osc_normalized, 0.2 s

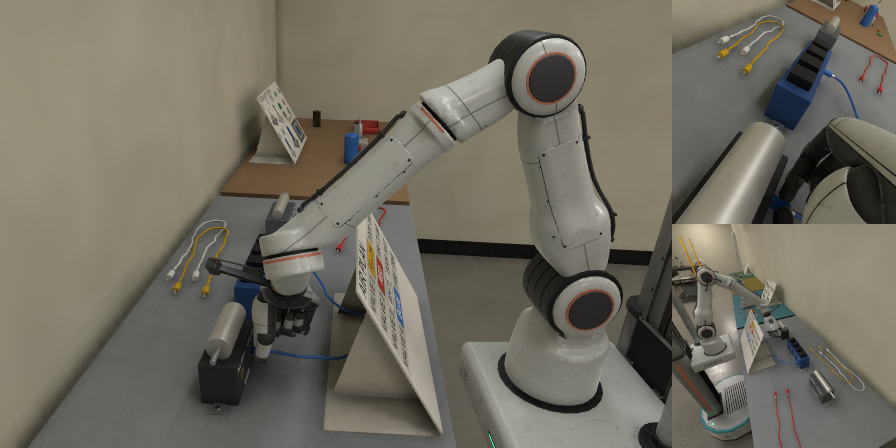R 563 -84 894, 20 12 -97, -9 -99 -14, 0, tips 24 51 154, 26 79 157, 9 64 89, -15 61 80, -32 60 72. Base. Camera 479 699 1509, -5 -91 -41, -100 4 3

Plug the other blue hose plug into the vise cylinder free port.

[0.000, 0.000, 0.000, 0.000, 0.000, 0.000, 0.97, -0.001, -0.056, 0.019, -0.007, 0.054, 0.019, 0.000, 0.000, 0.000, 0.000, 0.000, 0.000, 0.000, 0.000, 0.000, 0.000, 0.000, 0.000]
